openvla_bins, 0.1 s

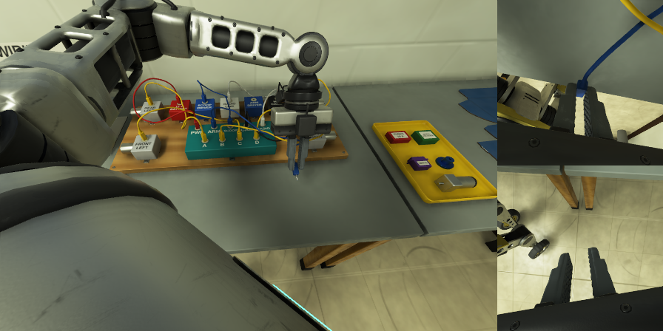R 509 177 174, -11 34 93, 93 -30 22, 21. L 106 -4 415, 3 89 45, 100 -6 4, 11. Base. Head 35 53. Camera 446, 0 -60 -80

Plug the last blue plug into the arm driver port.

128 128 128 128 128 128 49 130 113 118 141 121 123 0 128 128 128 128 128
